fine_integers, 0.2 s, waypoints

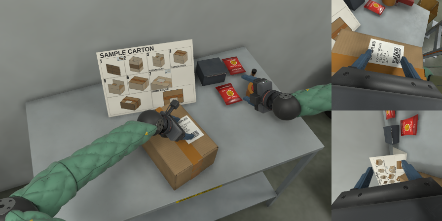R 747 -200 270, 88 4 -47, -47 -2 -88, 80. L 735 61 161, 12 -69 -71, -98 -19 1, 82. Base. Camera 184 385 1110, 55 -25 -80, -39 -92 2
74693,-20005,27034,-15918,15166,-9080,8037,73495,6142,16145,19500,-16084,7884,8221,0,0,0

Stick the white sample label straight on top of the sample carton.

74694,-20009,27024,-15916,15167,-9079,8037,73451,6359,15595,19500,-16090,7890,8221,0,4,3
